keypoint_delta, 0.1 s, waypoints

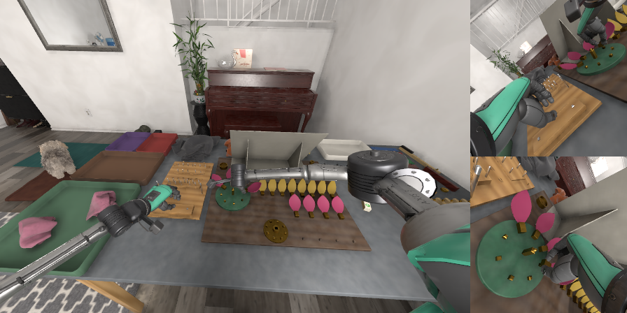R 47 532 472, 27 96 4, -8 -2 100, 2, tips 15 35 124, 16 59 125, 7 45 63, -10 42 56, -22 42 51. L -227 511 386, 14 91 40, -31 42 -85, 15, tips 15 -31 125, 21 -62 126, 4 -62 126, -12 -62 122, -28 -65 109. Base. Camera 591, 1 60 80, 100 -2 0

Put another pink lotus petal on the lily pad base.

R500505497502498507503498498t502521492i503482493m500500500r499501499l501499501 L501499499500499504497503496t500499499i500500500m500500500 B500500500
